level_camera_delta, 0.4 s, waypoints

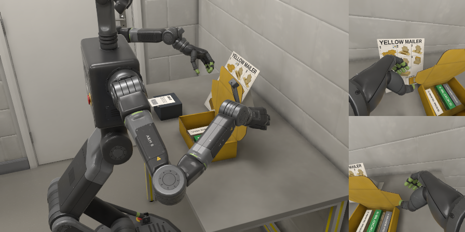R 250 758 1241, -8 67 74, 99 1 10, 47, tips 15 15 124, 21 77 125, 4 78 125, -13 78 122, -27 80 109. L 113 768 1682, 22 71 -66, -95 1 -31, 47, tips 15 -16 125, 21 -78 126, 4 -78 126, -13 -78 122, -27 -81 109. Base. Camera 1802, -1 51 86, 100 3 0

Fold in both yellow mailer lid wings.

R500500500500500500499t500500500i500500500m500500500r500500500l500500500 L515490489494486498499t500500500i500500500m500500500r500500500l500500500
